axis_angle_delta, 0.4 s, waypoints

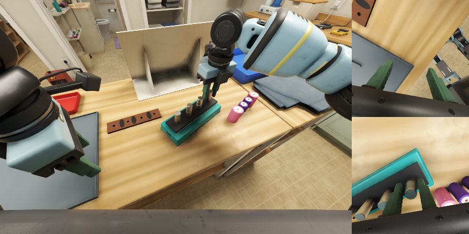R 565 -127 91, 0 1 -100, 42 -91 -1, 29. L 306 184 146, 0 0 -100, -75 -66 0, 66. Base. Head 0 51. Camera 215 0 383, 63 0 -77, 0 -100 0

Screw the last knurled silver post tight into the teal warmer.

right position: 0.0 0.0 -0.1; rotation: -0.06 -0.02 1.00 0.5; gripper: 1.6
left position: 0.1 -0.1 0.0; rotation: 0.28 -0.93 0.25 0.2
base: 0.0 0.0 0.0
